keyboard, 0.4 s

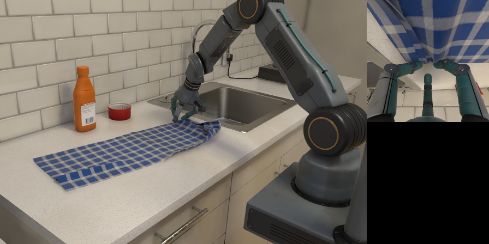R 5 483 1311, -27 91 31, -95 -21 -22, 28, tips 0 -21 144, 19 11 145, -20 12 146. Camera 1412, 2 36 93, 100 -5 0

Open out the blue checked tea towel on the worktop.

> d1 r2 s2 x17 thumb 0 12 -4 index -14 -8 -6 middle 15 -9 -6
